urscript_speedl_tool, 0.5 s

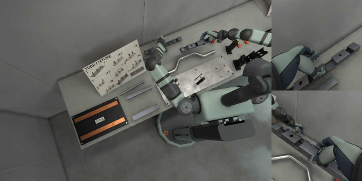R 465 1027 634, -41 89 -20, -44 0 90, 25, tips 13 19 105, 17 56 105, 3 56 105, -11 55 102. L 221 1188 728, 42 90 15, 35 -1 -94, 41, tips 13 -13 104, 18 -66 105, 3 -66 105, -10 -67 102. Base. Camera 1258, -1 97 26, 100 1 0

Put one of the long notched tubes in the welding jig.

speedl(in_tool([0.000, 0.001, 0.000, 0.00, 0.00, 0.00]), a=5) # right
rq_move(225) # right
set_thumb([0.000, 0.000, 0.000]) # right
set_index([0.000, 0.000, 0.000]) # right
set_middle([0.000, 0.000, 0.000]) # right
set_ring([0.000, 0.000, 0.000]) # right
speedl(in_tool([-0.027, 0.001, 0.046, 0.01, 0.02, 0.00]), a=5) # left
rq_move(127) # left
set_thumb([0.000, 0.000, 0.000]) # left
set_index([0.000, 0.000, 0.000]) # left
set_middle([0.000, 0.000, 0.000]) # left
set_ring([0.000, 0.000, 0.000]) # left
set_base([0.000, 0.000, 0.000])
